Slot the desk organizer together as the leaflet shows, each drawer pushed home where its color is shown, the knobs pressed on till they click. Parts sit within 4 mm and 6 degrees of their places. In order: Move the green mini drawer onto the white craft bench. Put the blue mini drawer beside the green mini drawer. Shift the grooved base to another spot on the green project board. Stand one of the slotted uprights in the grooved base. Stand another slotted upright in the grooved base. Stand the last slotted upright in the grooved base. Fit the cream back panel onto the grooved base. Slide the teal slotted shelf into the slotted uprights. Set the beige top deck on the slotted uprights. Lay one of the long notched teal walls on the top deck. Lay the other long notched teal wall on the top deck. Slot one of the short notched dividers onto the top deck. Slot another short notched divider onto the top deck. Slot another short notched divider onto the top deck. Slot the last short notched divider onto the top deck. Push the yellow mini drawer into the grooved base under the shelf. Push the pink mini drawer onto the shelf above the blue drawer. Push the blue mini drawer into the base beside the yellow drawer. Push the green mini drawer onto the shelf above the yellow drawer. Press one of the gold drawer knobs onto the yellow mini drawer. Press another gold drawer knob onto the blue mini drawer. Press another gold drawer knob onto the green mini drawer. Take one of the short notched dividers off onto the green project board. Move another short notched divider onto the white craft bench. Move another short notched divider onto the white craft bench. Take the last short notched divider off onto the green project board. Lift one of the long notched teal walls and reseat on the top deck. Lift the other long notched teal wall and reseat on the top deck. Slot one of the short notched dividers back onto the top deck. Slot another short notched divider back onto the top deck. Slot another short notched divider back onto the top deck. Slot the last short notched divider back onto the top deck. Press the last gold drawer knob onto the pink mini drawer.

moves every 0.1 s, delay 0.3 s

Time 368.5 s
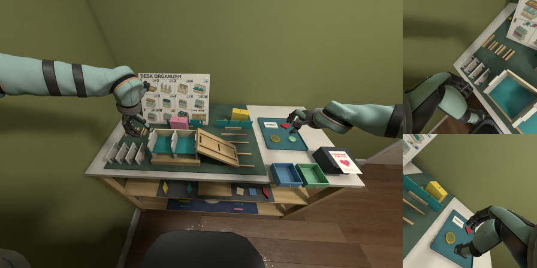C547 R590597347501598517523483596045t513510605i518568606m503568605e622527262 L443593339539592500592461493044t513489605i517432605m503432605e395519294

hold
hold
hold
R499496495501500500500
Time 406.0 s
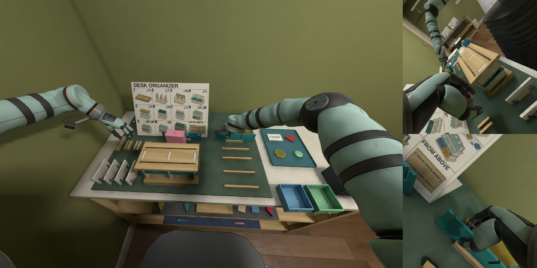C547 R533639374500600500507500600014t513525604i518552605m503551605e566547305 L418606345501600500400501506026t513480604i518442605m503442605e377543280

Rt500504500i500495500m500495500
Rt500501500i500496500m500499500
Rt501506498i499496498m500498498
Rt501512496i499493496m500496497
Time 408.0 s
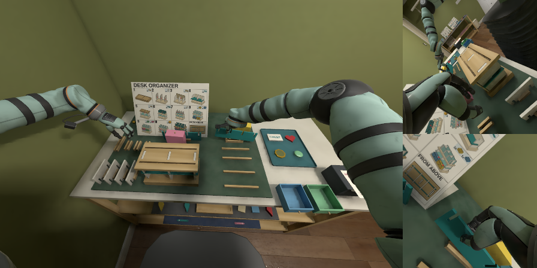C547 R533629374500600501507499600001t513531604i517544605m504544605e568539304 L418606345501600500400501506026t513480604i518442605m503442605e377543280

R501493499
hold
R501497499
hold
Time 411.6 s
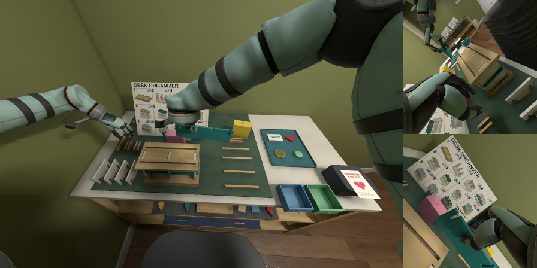C547 R489591341509600504501496600001t513530604i517544605m504544605e542505292 L418606345501600500400501506026t513480604i518442605m503442605e378543281

Re525529522
Re528539524
Re525544522
Re521547519
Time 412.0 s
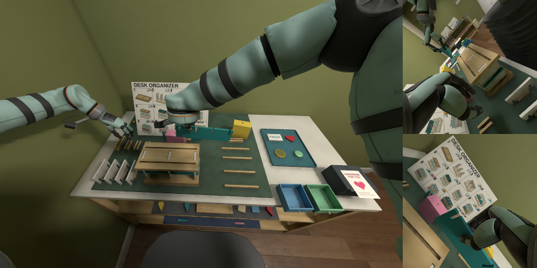C547 R489591341509600504501496600001t513530604i517544605m504544605e544507294 L418606345501600500400501506026t513480604i518442605m503442605e378543281

Re516546514
R499500498e507535509
R496499498e496513503
R491499497501500499500e487501500
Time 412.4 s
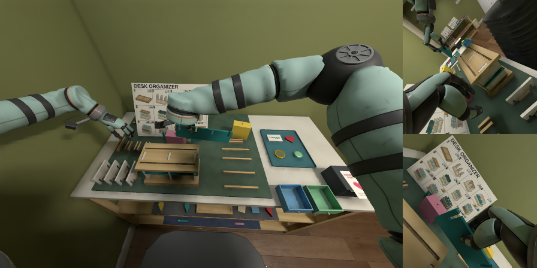C547 R489591341509600504501496600001t513530604i517544605m504544605e555525302 L418606345500600500400500506026t513480604i518442605m503442605e377543281

R486499496501500498500e481498499
R481500495500500498500e475499498
R476500494500500497500e470502497
R473499494501500497500
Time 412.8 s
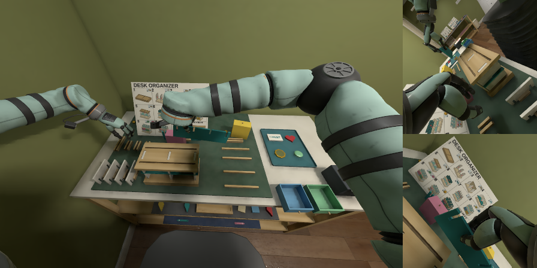C547 R485591340510599504501496600001t513530604i517544605m504544605e555532304 L418606345501600500400500506026t513480604i518442605m503442605e377543280

R472501494501500497500
R472500495500500497500
R472502496500500498500
R472503496501500499500
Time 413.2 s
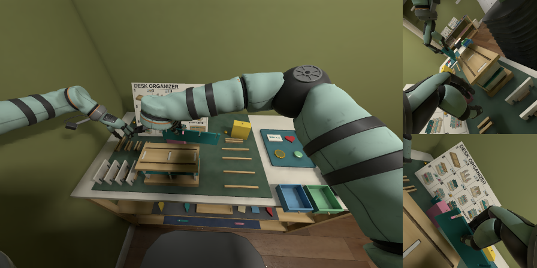C547 R474592339514599504501495600001t513530604i517544605m504544605e543533304 L418606345501600500400501506026t513480604i518442605m503442605e378544281

R474503495501500499500
R477504495501500499500
R481505496501500499500e477516490
R488504497e486515494
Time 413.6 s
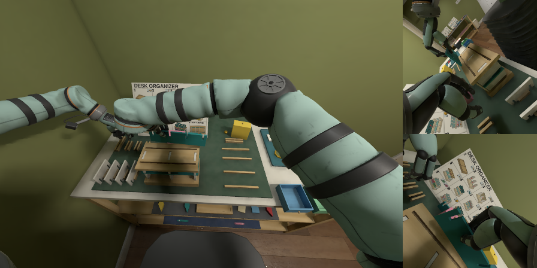C547 R463594338518598504502496600001t513530604i517544605m504544605e528534299 L418606345500600500400500506026t513480604i518442605m503442605e378544281

R496502498
R500500499t500515495m499495498
R501498499
hold
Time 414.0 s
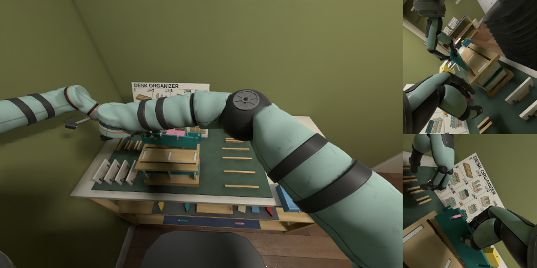C547 R454596337520598504502495600001t513530604i517544605m504544605e518539295 L419606345501600500400501506026t513480604i518442605m503442605e378543281

hold
hold
R503499498501501500500m501496498
R503499498502501500500
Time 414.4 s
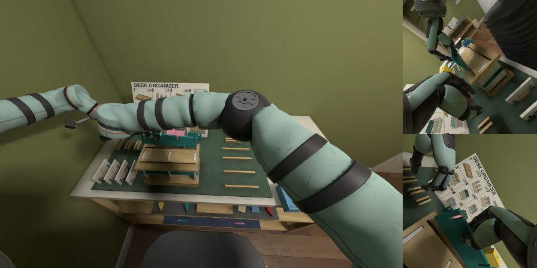C547 R454596337519598505502495600001t512530604i516544605m503544605e518539295 L418606345501600500400501506026t513480604i518442605m503442605e378543281

R503499498
R502500498
R502501498
R501501498
R501501499
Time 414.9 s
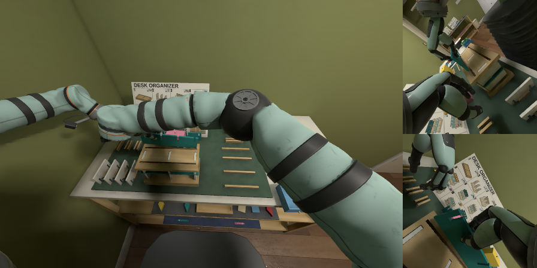C547 R455596337519598506503493600001t512531604i516544605m503544606e518539295 L418606345501600500400501506026t513480604i518442605m503442605e378543281

R501502499
hold
R502500498
hold
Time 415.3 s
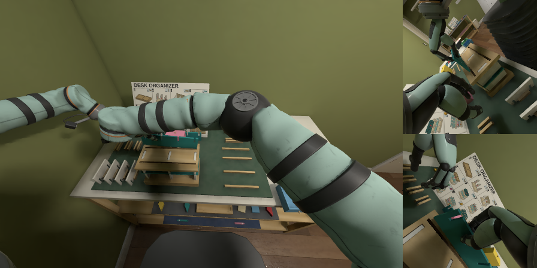C547 R455598337519598506503493600001t512531604i516544605m503545606e518540295 L418606345501600500400501506026t513480604i518442605m503442605e378543281

hold
R501498499
hold
hold
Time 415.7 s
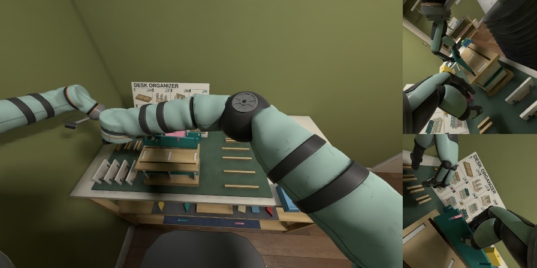C547 R455599336519598506503493600001t512531604i516544605m503545606e518540296 L418606345501600500400501506026t513480604i518442605m503442605e378543281

hold
Rm500495497
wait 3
Re500508501
hold
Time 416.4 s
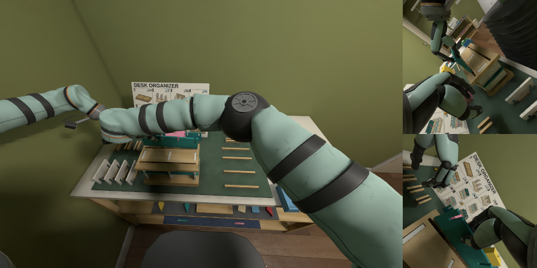C547 R455599337519598506503493600001t512531604i516544605m503544605e518540296 L418606345501600500400501506026t513480604i518442605m503442605e378543281

R500499499500501500500
R499498499
R499498498
R500498499500501500500
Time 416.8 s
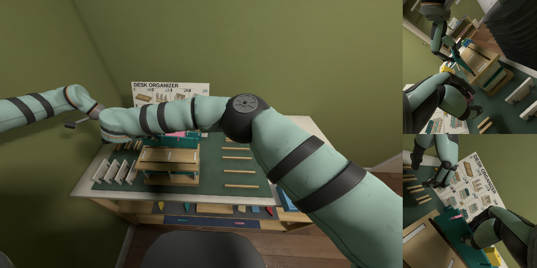C547 R455598336519598506503493600001t512531604i516544605m503544605e519541296 L418605345501600500400501506026t513480604i518442605m503442605e378543281

hold
R501499499501501500500
Re498506499
R501500499500501500500
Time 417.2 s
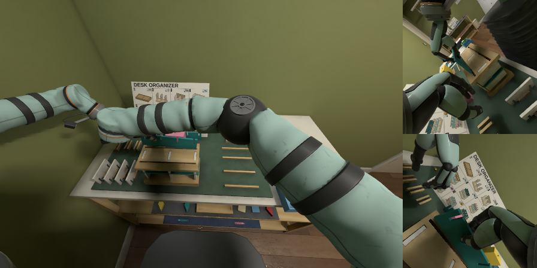C547 R454598336520598506504494600001t512531604i516544605m503544605e517542295 L418605345501600500400501506026t513480604i518442605m503442605e378543281

R501500498
R501500498
hold
R501499499
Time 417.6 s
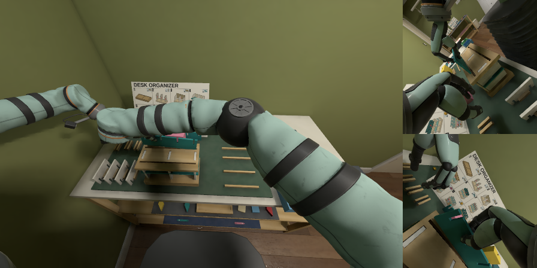C547 R454599337520598506505493600001t512531604i516544605m503544605e517543295 L418605345501600500400501506026t513480604i518442605m503442605e378543281

hold
hold
hold
hold
R502498498
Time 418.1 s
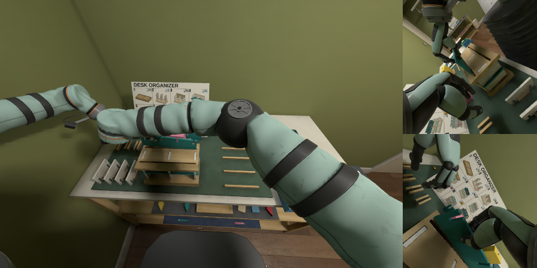C547 R454599337520598506506493600001t512531604i516544605m503544605e516543295 L418605345501600500400501506026t513480604i518442605m503442605e378543281

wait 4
R502499499
R503501498
R503502498
R502502498
R501501498
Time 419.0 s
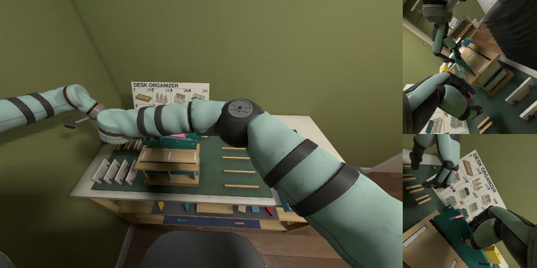C547 R454599337520598506506493600001t512531604i516544605m503544605e517543295 L418605345501600500400501506026t513480604i518442605m503442605e378543281

R501501498
R501501499
R501501499
R501502499
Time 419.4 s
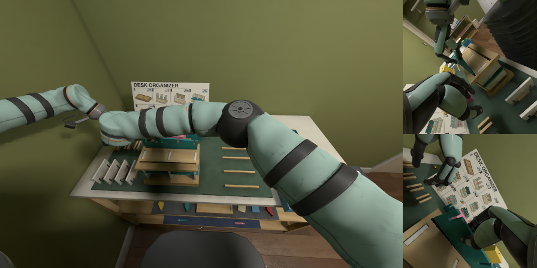C547 R454601336520598506506493600001t512531604i516544605m503544605e517544295 L418605345501600500400501506026t513480604i518442605m503442605e378543281

R501502499
R501502499
R500501499
R500501499
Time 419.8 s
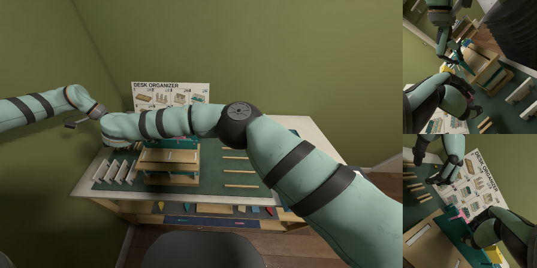C547 R454602336520598506506493600001t512531604i516544605m503544605e517545295 L418605345501600500400501506026t513480604i518442605m503442605e378543281

R500501499
R501501499e499507499
R501501498e500508499
R501501498
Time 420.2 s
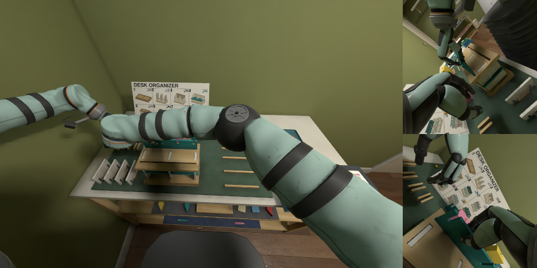C547 R454604336520598505506493600001t512531604i516544605m503544605e516546295 L418605345501600500400501506026t513480604i518442605m503442605e378543281

R502498499
hold
hold
hold
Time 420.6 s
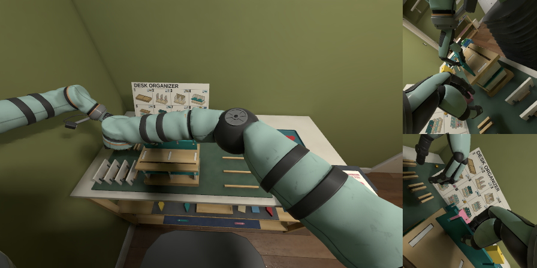C547 R453605337520598506506493600001t511531604i516544605m503544605e516548295 L418606345501600500400501506026t513480604i518442605m503442605e378543281

hold
hold
R501499499t501509497i500494498m501497499
Rt500502500i500499500m500499500
